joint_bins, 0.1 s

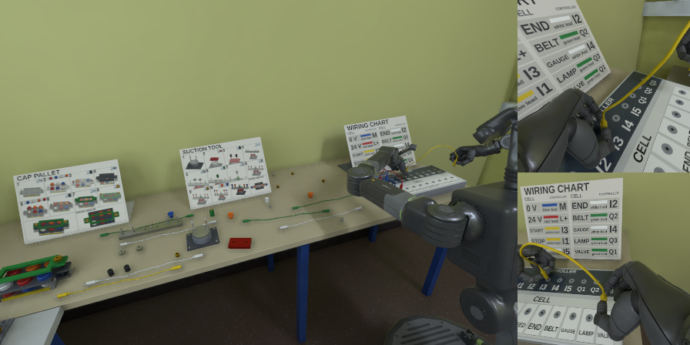R joints 120 83 -101 106 -73 44 -143, 539 -325 899, 6 64 -76, 100 -10 0, 2, tips 18 33 107, 18 56 108, 7 45 62, -10 43 56, -22 41 51. L joints 100 13 -85 72 92 -42 36, 611 -131 841, -23 -49 -84, -86 51 -6, 2, tips 19 -34 107, 19 -56 108, 6 -45 63, -10 -42 56, -22 -42 51. Torso joints 139. Base. Camera -376 812 1496, 88 -15 -46, -20 -98 -6

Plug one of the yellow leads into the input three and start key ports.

128 128 128 128 128 128 128 0 128 128 128 128 128 128 128 128 128 128 128 128 128 128 128 128 128 128 129 127 128 129 0 128 128 128 128 128 128 128 128 128 128 128 128 128 128 128 128 128 128 128
